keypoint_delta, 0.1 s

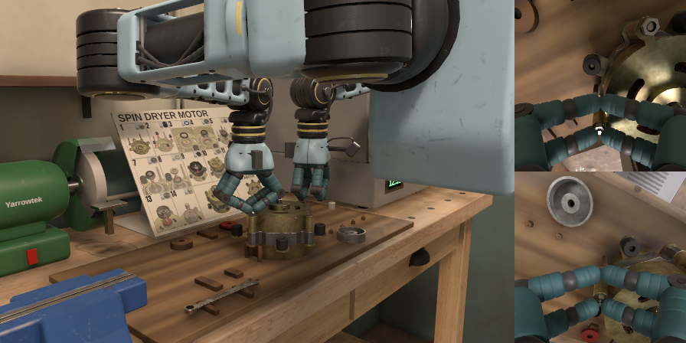R 106 227 884, 0 100 1, -31 1 -95, 0, tips 19 -7 108, 19 7 108, -19 8 109, -19 -9 109. L -16 226 804, 0 100 0, 93 0 37, 0, tips 19 7 108, 19 -7 108, -19 -9 110, -19 8 109. Base. Camera 318, 0 18 98, 100 0 0

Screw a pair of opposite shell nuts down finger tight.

R503494501503499507499499489t500493501i500506501m500505500r500495500 L500494501508499504494499497t500505501i500494501m500497500r500504500 B500500500
